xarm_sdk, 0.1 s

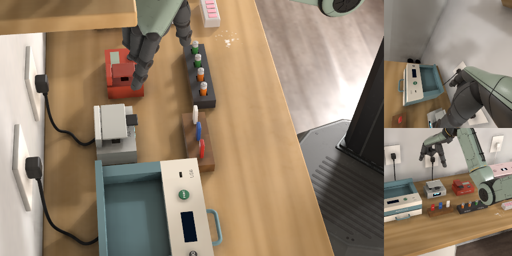R 645 -308 289, 0 0 -100, 100 0 0, 80, tips 20 -13 147, 20 120 150, 8 53 95, -13 49 82. Camera 1218 156 1022, -52 -35 -78, -60 80 4
arm.set_servo_cartesian([645.0, -308.0, 288.6, -180.0, 0.0, 90.0])
arm.set_gripper_position(593)
arm.move_thumb(19.5, -13.0, 147.5)
arm.move_index(19.6, 119.9, 149.9)
arm.move_middle(7.9, 52.9, 95.2)
arm.move_ring(-13.1, 48.7, 81.6)

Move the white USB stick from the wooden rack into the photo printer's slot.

arm.set_servo_cartesian([645.2, -307.8, 288.4, -180.0, 0.0, 90.0])
arm.set_gripper_position(595)
arm.move_thumb(19.3, -12.7, 147.6)
arm.move_index(19.6, 120.9, 149.9)
arm.move_middle(7.5, 52.5, 89.8)
arm.move_ring(-13.0, 48.6, 80.2)
